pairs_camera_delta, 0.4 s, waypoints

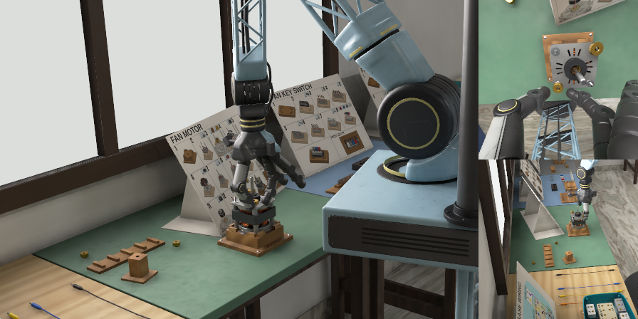R 46 97 1729, 7 96 27, 74 -23 64, 29, tips 0 -27 176, 30 122 160, 0 26 178, -30 124 157. Base. Camera 1524, -6 -96 -29

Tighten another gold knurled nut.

position x=-7 y=-2 z=+8 rotation rx=+1.0 ry=-1.0 rz=+0.8 grip=-10 thumb thumb_x=+0 thumb_y=+7 thumb_z=+0 index index_x=+0 index_y=+3 index_z=-3 middle middle_x=+0 middle_y=-3 middle_z=-1 ring ring_x=+0 ring_y=+0 ring_z=+1 | base forward=+0 left=+0 turn_left=+0.0
